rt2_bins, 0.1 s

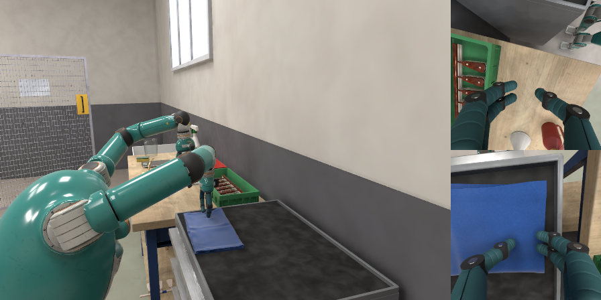R 484 127 983, -1 2 -100, 5 100 2, 32, tips 0 -25 145, 12 24 146, -12 23 146. L 461 382 1097, 8 1 -100, -98 -19 -8, 28, tips 0 23 145, 12 -22 146, -12 -22 147. Camera 203 -1064 1469, 28 94 -19, 96 -29 -2

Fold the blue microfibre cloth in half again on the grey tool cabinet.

0 128 128 128 128 128 128 199 128 131 128 128 125 128 128 124 128 128 128 128 128 128 128 198 128 128 128 128 128 128 128 128 128
